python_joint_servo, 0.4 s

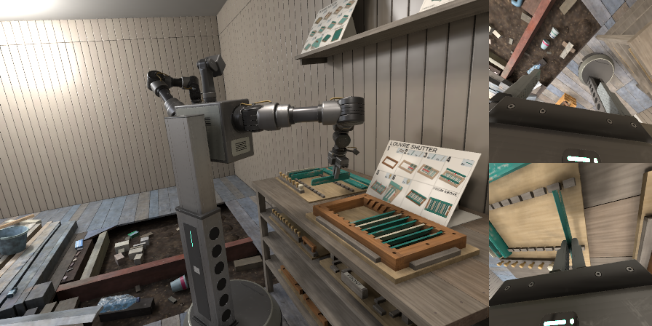R joints 93 71 -110 110 -59 1 -22, 451 -427 115, 13 24 -96, -50 -82 -27, 7. L joints 2 129 7 123 -73 37 130, 335 492 398, 0 0 -100, 0 -100 0, 110. Torso joints 815. Base. Camera -821 -1054 560, 69 69 -24, 68 -72 -11
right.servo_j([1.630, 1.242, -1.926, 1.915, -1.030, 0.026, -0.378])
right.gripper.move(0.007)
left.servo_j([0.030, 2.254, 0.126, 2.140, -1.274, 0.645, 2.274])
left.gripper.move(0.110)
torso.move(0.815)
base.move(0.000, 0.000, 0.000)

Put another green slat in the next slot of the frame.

right.servo_j([1.605, 1.561, -1.911, 1.879, -0.985, 0.184, -0.721])
right.gripper.move(0.000)
left.servo_j([0.028, 2.254, 0.126, 2.139, -1.274, 0.644, 2.274])
